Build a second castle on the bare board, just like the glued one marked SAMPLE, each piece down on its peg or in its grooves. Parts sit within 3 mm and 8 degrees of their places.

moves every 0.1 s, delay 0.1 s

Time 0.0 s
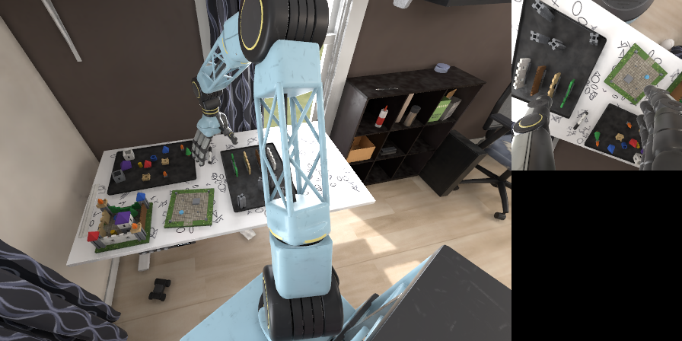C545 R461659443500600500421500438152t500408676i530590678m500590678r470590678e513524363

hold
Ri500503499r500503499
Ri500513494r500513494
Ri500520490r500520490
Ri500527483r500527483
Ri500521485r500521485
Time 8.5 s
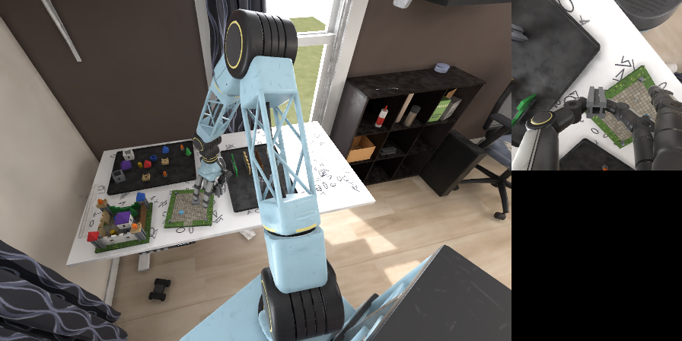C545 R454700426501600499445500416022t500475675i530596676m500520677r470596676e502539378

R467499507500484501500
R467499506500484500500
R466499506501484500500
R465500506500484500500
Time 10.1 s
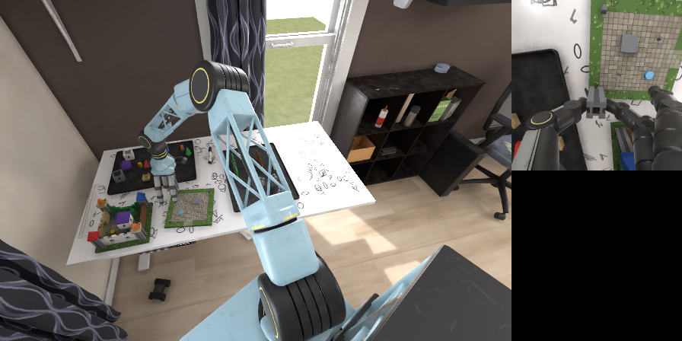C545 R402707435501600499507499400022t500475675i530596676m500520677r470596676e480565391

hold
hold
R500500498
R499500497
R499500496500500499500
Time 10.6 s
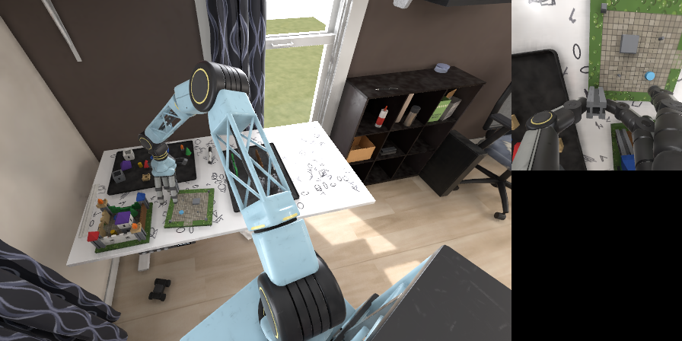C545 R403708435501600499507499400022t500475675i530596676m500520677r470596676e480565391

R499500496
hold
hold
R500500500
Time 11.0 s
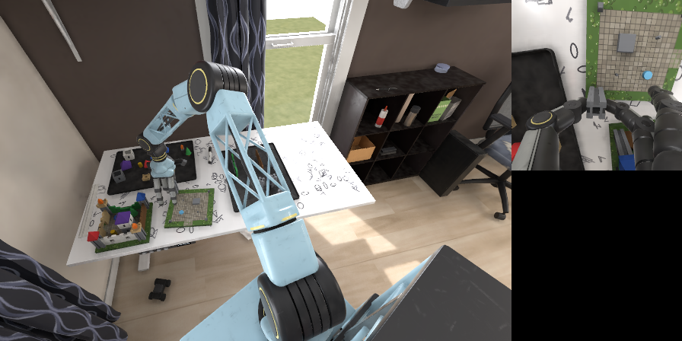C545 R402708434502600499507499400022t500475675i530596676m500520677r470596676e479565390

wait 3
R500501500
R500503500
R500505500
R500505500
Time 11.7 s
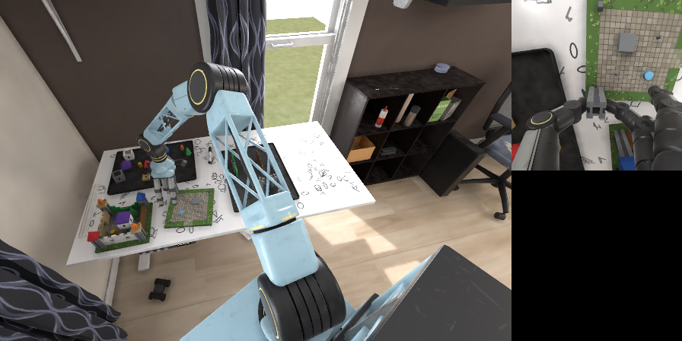C545 R402709434502600499507499400022t500475675i530596676m500520677r470596676e478566391

R500504500
R500504500
R500504499
R501503499
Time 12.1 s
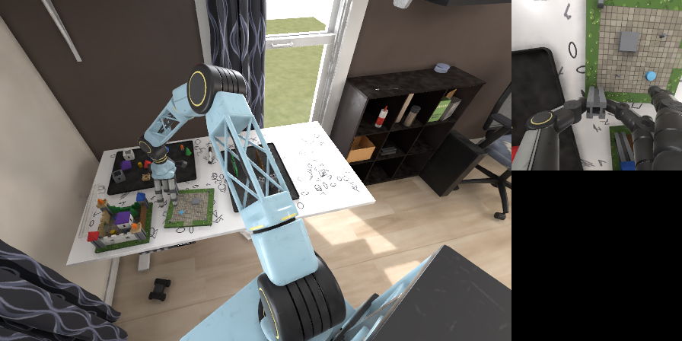C545 R402711434502600499507499400022t500475675i530596676m500520677r470596676e478567391

R501502500
hold
R500502500
hold
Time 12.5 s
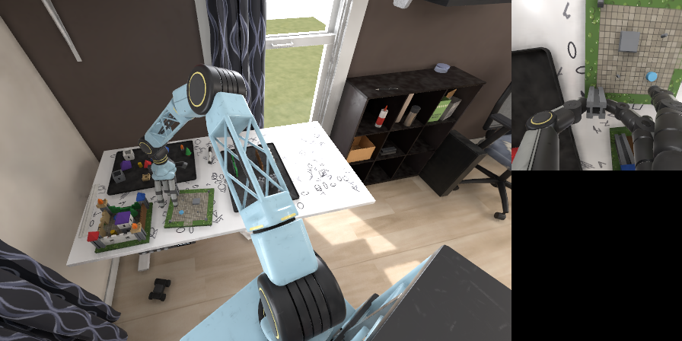C545 R402712434502600499507499400022t500475675i530596676m500520677r470596676e478567391

R500502500
hold
R500502500
hold
hold
hold
R500500500
hold
hold
hold
R500500500
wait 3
Rt500508498i500499500m500488496r500499500
Rt500502499m500496499
Rt500499500i500501500m500501500r500501500
Ri500501500r500501500
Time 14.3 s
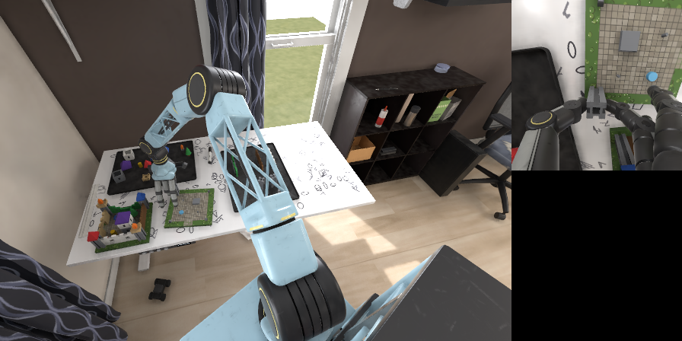C545 R402712434502600499507499400026t500473675i530597676m500522677r470597676e478567391

Rt500499500
Rt500499500m500501500
Rt500497500m500503500
Rt500492500i500510494m500509500r500510494
Rt500491500i500516490m500510500r500516490
Rt500495501i500520487m500507501r500520487
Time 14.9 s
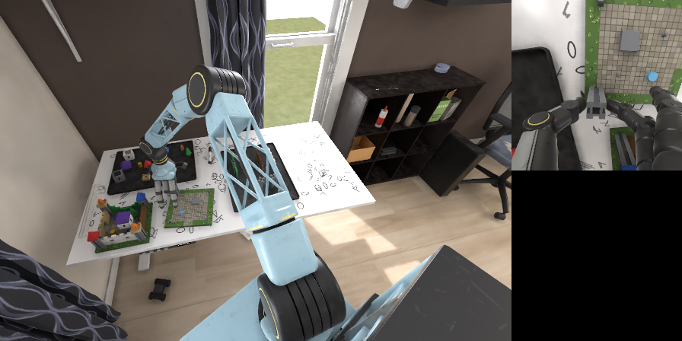C545 R402712434502600499507499400039t500467675i530605671m500530677r470605671e478568391

Ri500515489m500504501r500515489
Rt500499500i500511492r500511492
Ri500508494r500507494
Rr500505496
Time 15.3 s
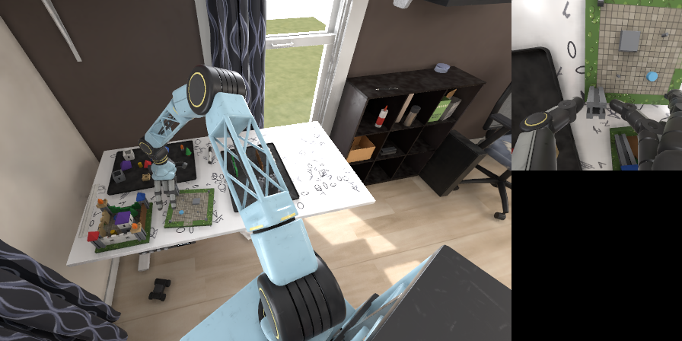C545 R402712434502600499507499400045t500464676i530622659m500533678r470621660e478568391

R500499500i500502498
R500497500i500501499r500502499
R501493500
R501487500
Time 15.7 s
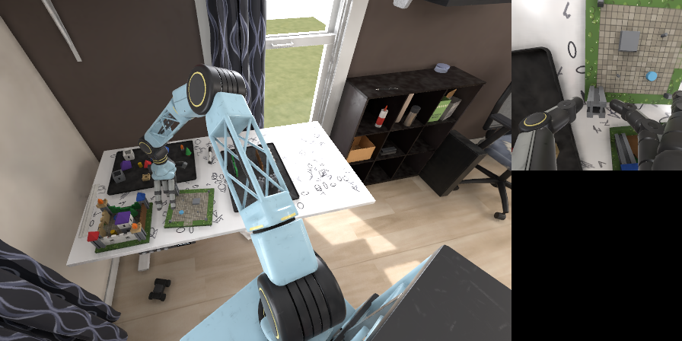C545 R402711434502600499507499400046t500464676i530625657m500533678r470625657e478567391

R500481500
R500481500
R500485500
R500492500500500499500
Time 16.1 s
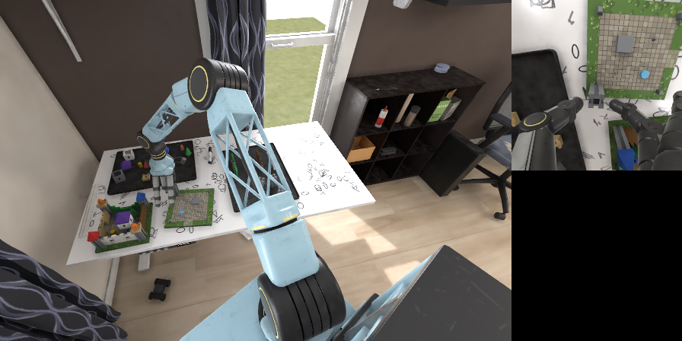C545 R402703434502600499507499400046t500464676i530625657m500533678r470625657e480562389

hold
R500500500
hold
R501499500
R504497500
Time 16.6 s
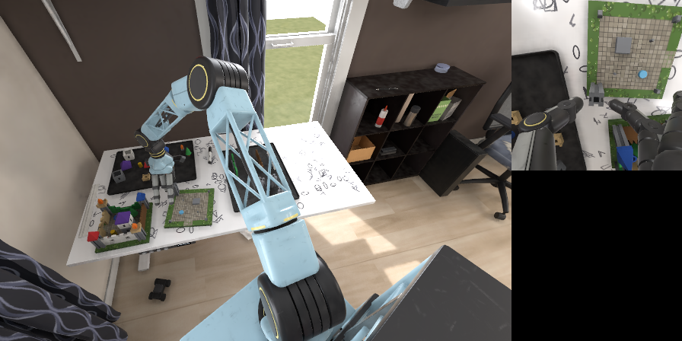C545 R402703434503600499507499400046t500464676i530625657m500533678r470625657e480562389

R509495501
R516492501
R522491502
R530491503500501500500
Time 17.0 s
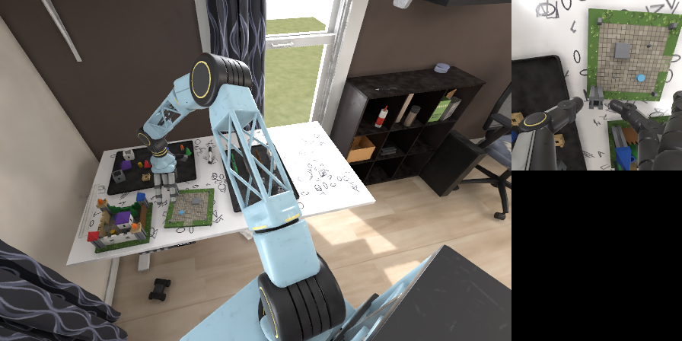C545 R407700434503600500507499400046t500464676i530625657m500533678r470625657e484558388

R537493504500503500500
R542496505500504500500
R545498505500504500500
R546499505500504501500
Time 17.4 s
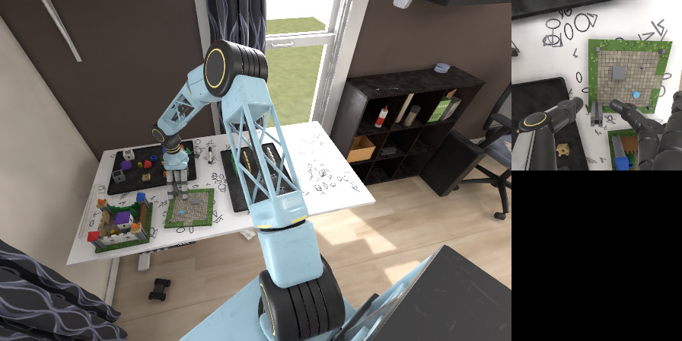C545 R424698436502600500503500400046t500464676i530625657m500533678r470625657e495551387

R546499505499504501500
R545499505499505500500
R544499504500506500500
R544499504500506500500
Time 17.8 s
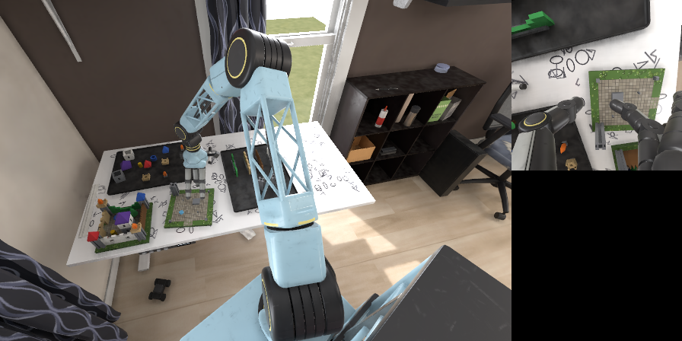C545 R443697438501600500496500400046t500464676i530625657m500533678r470625657e507546386

R546499505500505500500
R546500506500505500500
R545499505500505500500
R545499505500505500500
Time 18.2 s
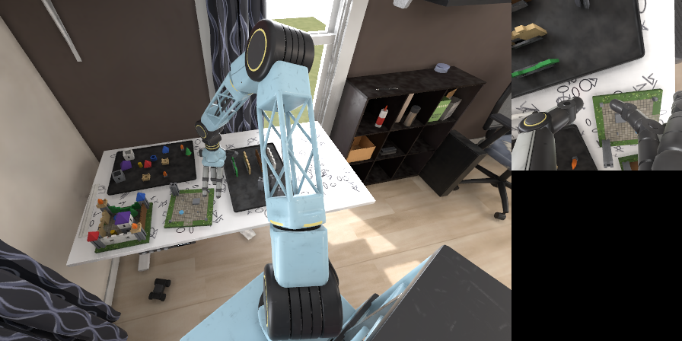C545 R463697441501600500488500401046t500464676i530625657m500533678r470625657e518542384

R545500506500505500500
R545500505500505500500
R545499505500505500500
R546499505500504500500
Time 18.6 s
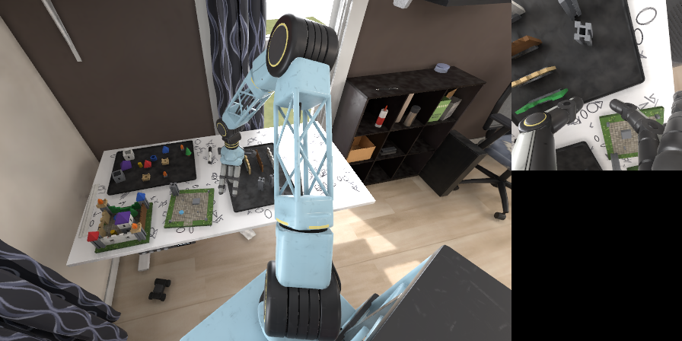C545 R482697443500600500480500402046t500464676i530625657m500533678r470625657e529540382

R545500505500503500500
R542502504500502500500
R536504503
R527509503500501500500
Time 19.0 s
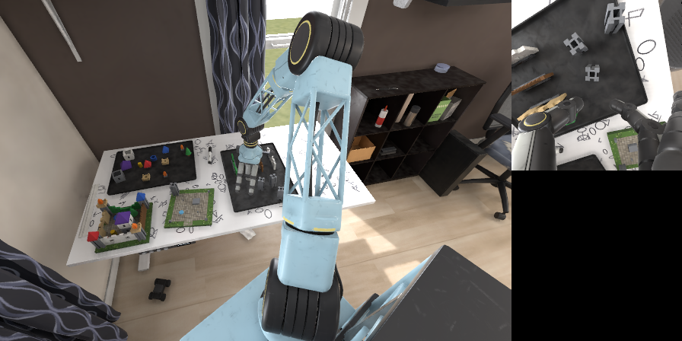C545 R501697445500600500477500403046t500464676i530625657m500533678r470625657e540540380

R518513502
R509513501
R502509500
R499504499
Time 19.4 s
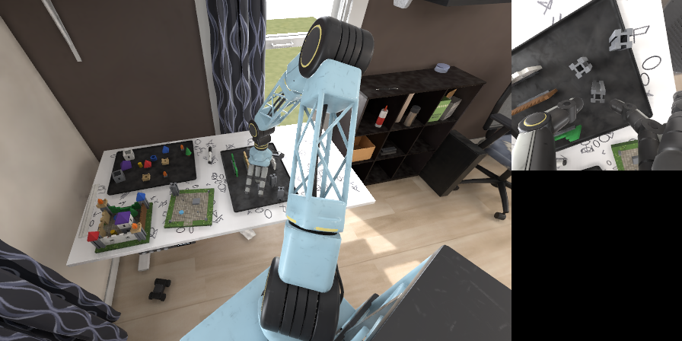C545 R508702446500600500476500403046t500464676i530625657m500533678r470625657e542542383

hold
hold
R500500500
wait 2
R499503499m500499500
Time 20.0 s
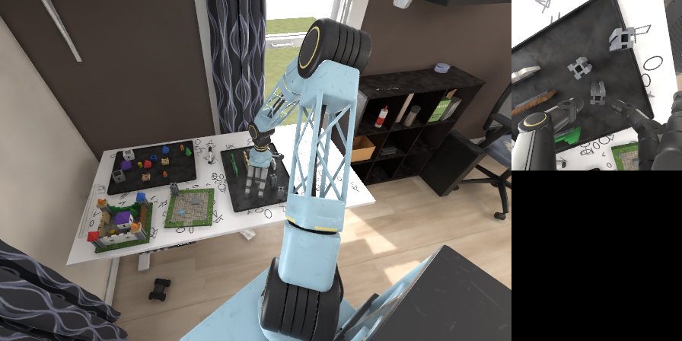C545 R508703446500600500476500403046t500464676i530625657m500533678r470625657e542542383

R499507499t500501500
R499512499t500502500i500499501m500496499
R499515499t500501500i500500501m500499500
R499517499m500501500
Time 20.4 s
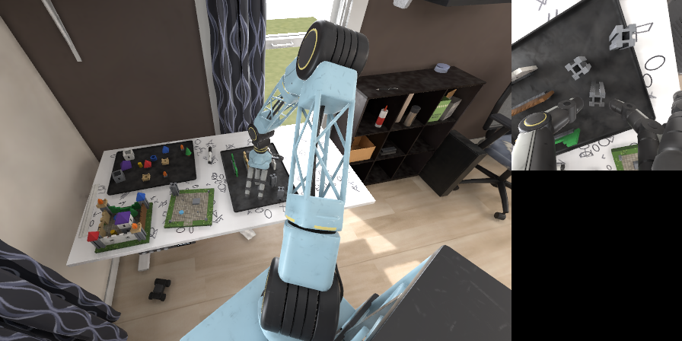C545 R507707445500600500476500403043t500465676i530625657m500531678r470625657e541545385

R499516499
R499512500
R500507500i500501499
Ri500502498
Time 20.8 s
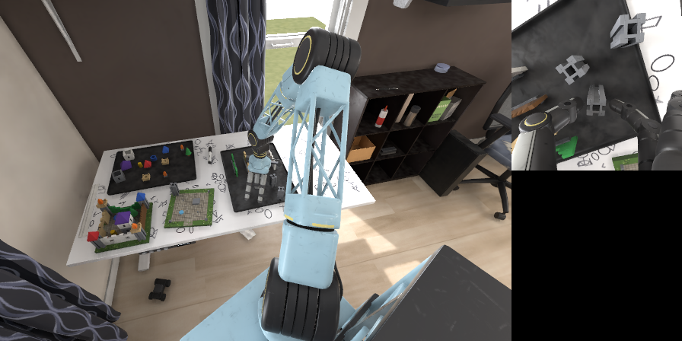C545 R507713445500600500476500403044t500465676i530623658m500532678r470625657e540548388

R501501500
Rt500501500i500502498m500499500
R500500500t500504500m500495500
hold
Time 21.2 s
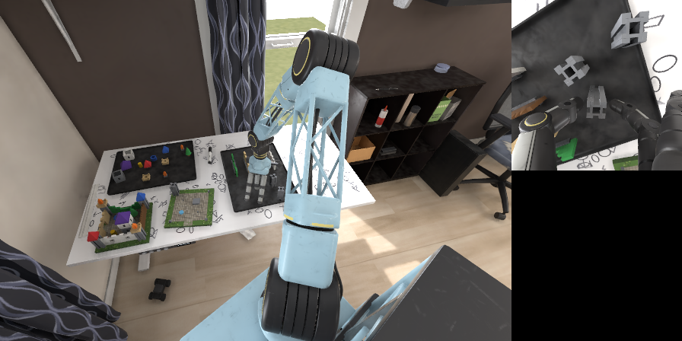C545 R507713445500600500476500403042t500466676i530622659m500531678r470625657e540549388

Rt500504500m500496500
Rt500502500i500502498m500497500
Rt500506499i500499500m500491498r500498502
Rt500502500i500503497m500499500r500500499
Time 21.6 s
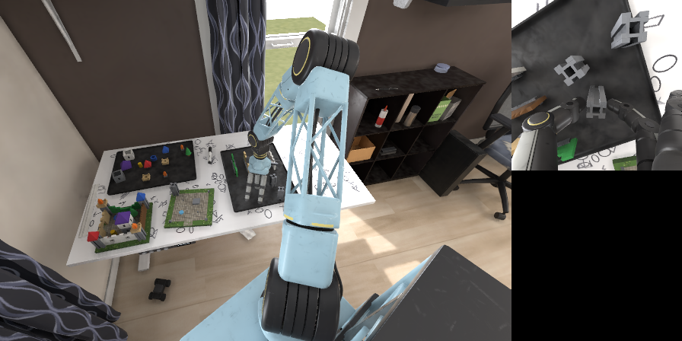C545 R507713445500600500476500403031t500470675i530621660m500525677r470624658e540549388

Rt500504499i500503497m500495499r500499500
Rt500500501i500506495m500501501r500502498
Rt500503501m500497501
Rt500503501m500497501
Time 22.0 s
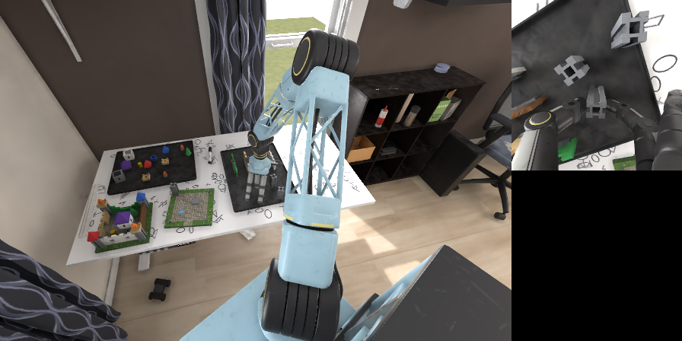C545 R507713445500600500476500403027t500473676i530622659m500523678r470621660e540549388

Rt500505500m500496500
Rt500503499i500501499m500496499r500503497
Rt500507497i500498502m500489495r500499500
Rt500512495i500494505m500481492r500496504
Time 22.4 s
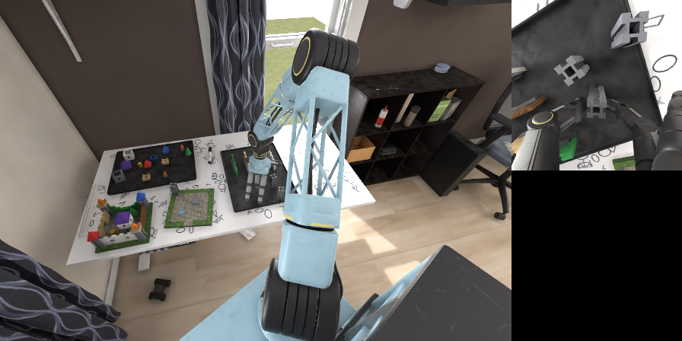C545 R507713445500600500476500403024t500474676i530623658m500522678r470621661e540548388

Rt500513495i500491508m500480492r500493505
R500495500i500491507r500493505
R499489500i500492506r500492506
R498482499i500494504r500492505
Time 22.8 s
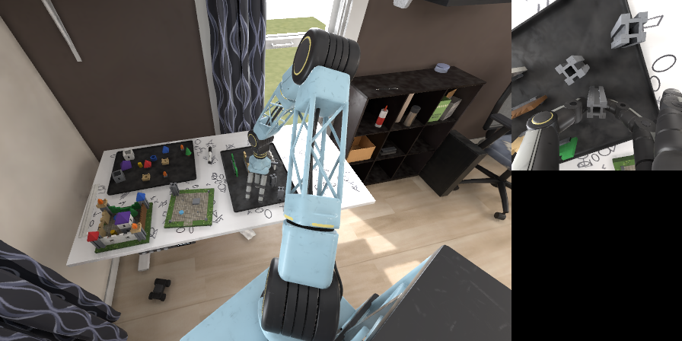C545 R507711445500600500476500403022t500475675i530611668m500521677r470612667e540547387

R495477497r500493504
R485476492499499500500
R473479486i500502498r500494503
R464488482500498500500r500493503
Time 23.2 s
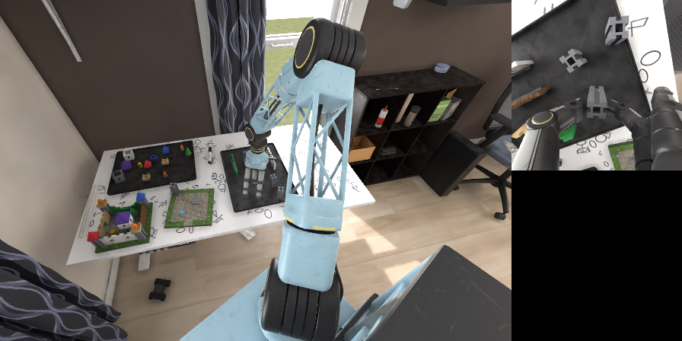C545 R501702442500600500477500403022t500475675i530604673m500521677r470604672e538541382

R459496480500497500500
R457500478499496500500r500494503
R457500478500496500500
R457499478500495500500
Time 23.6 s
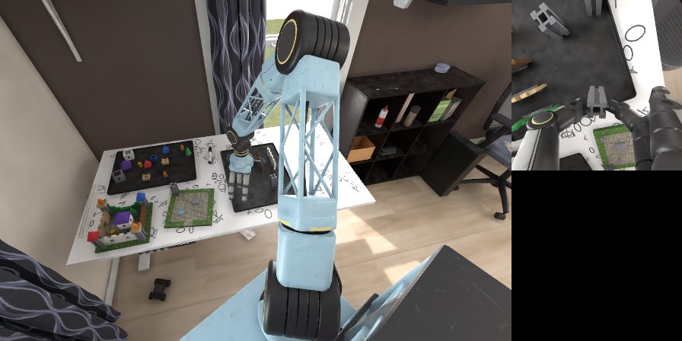C545 R483701432500600500482500402022t500475675i530602674m500521677r470596676e526538380

R456499478500495500500
R456499479499495500500
R456499479499495500500
R457499480500495500500
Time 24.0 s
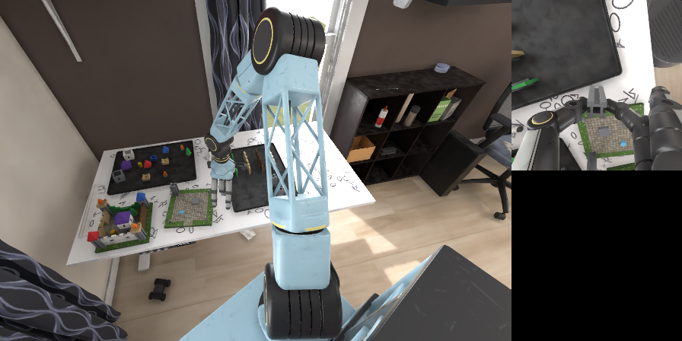C545 R464700423500600500489500401022t500475675i530602674m500521677r470595676e515537379

R457499480500494501500
R457499479500494501500
R457499478500495500500
R456500478500495500500
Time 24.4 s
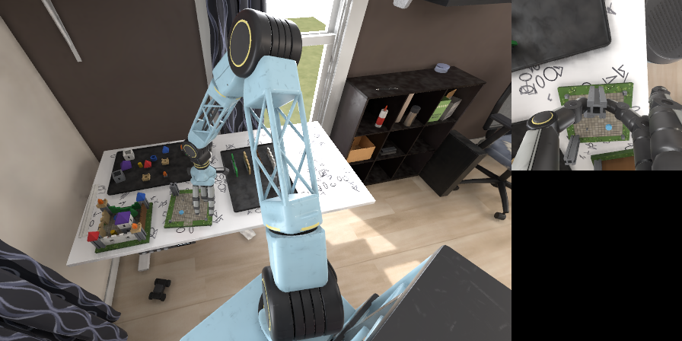C545 R445700414500600500497500400022t500475675i530602674m500521677r470595676e503538377

R456500478500495500500
R457499479500495500500
R457499479500496501500
R458499479500497501500
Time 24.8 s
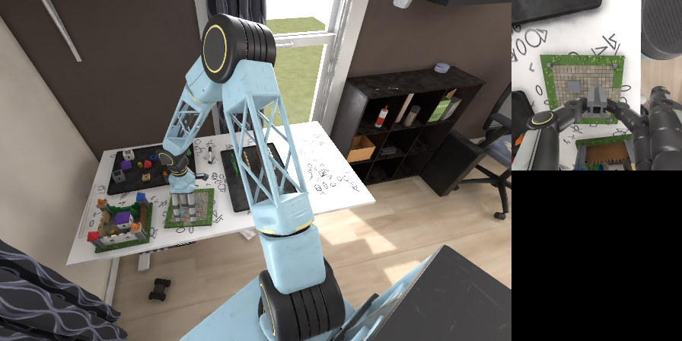C545 R426700405500600500504500400022t500475675i530602674m500521677r470595676e491540376

R459500479500497500500
R461501480500497500500
R465504482
R475510487
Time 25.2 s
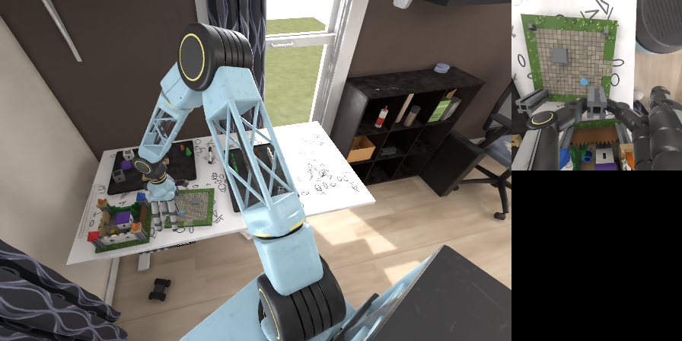C545 R409701396500600500508500400022t500475675i530602674m500521677r470595676e480543373

R484516492
R492515497
R498511499
R500505500
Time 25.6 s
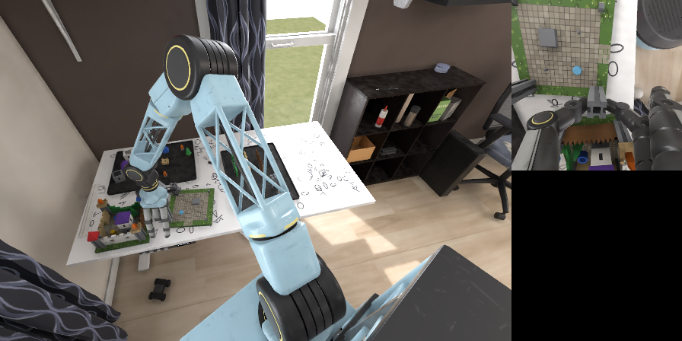C545 R405707394500600500508500400022t500475675i530602674m500521677r470595676e474547374

hold
hold
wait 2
R500500500500500499500
R500501500499500498500
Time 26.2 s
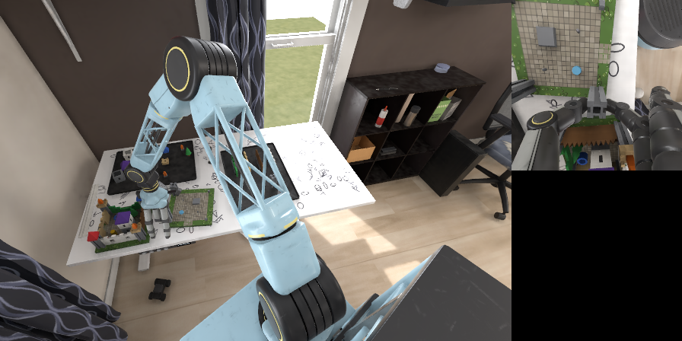C545 R405707394501600500508500400022t500475675i530602674m500521677r470595676e474547375

R500502500499500498500
R500502501
R500503500
R500504500
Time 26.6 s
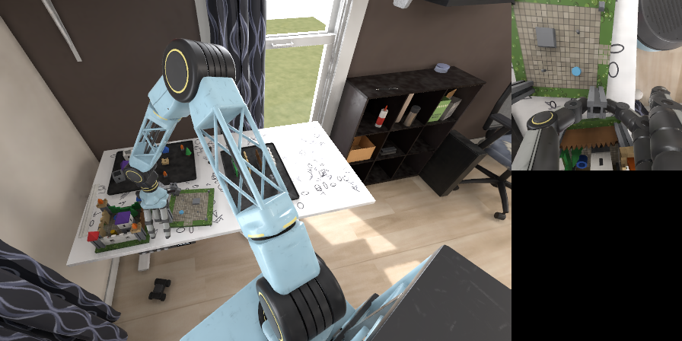C545 R405708394502600499508499400022t500475675i530602674m500521677r470595676e473549375

R500505500
R500504500
R500504500
R500503500
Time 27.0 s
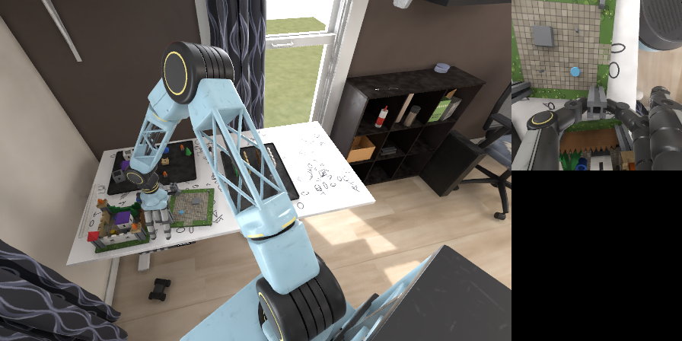C545 R405710394502600499508499400022t500475675i530602674m500521677r470595676e472550376

R500503500
R500502500
R500502500
hold
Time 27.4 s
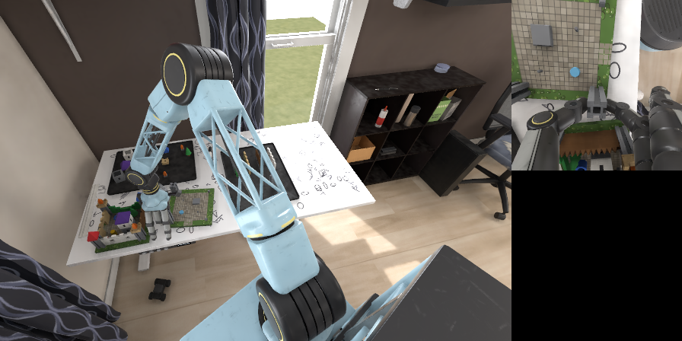C545 R405711394502600499508499400022t500475675i530602674m500521677r470595676e472551376

R500501500
R500502500
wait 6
R500502500t500506498i500503498m500490496
Rt500501500i500501500m500499500
Rt500499500m500501500
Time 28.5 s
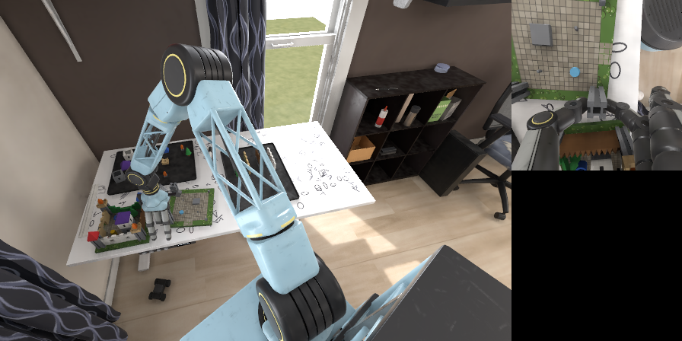C545 R405712394502600499508499400023t500475675i530601675m500521677r470595676e471551376

Rt500499500i500501499
Rt500499500
Rt500499500m500501500r500502499
Rt500494500i500506497m500506500r500507497
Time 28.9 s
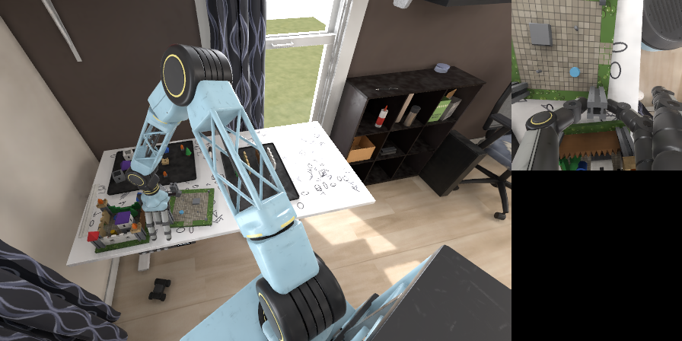C545 R405712394502600499508499400026t500473675i530602674m500523678r470595676e471551376

Rt500489500i500514491m500511500r500517491
Ri500517488r500521487
Rt500495500i500514490m500505500r500518487
Ri500509492
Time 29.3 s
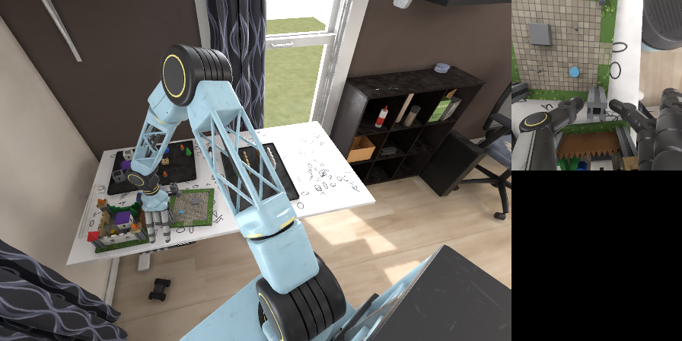C545 R405712394502600499508499400046t500464676i530618663m500533678r470616664e471551376

Ri500506495r500508494
R500498500i500505496r500505496
R500494500
R501489500r500501499
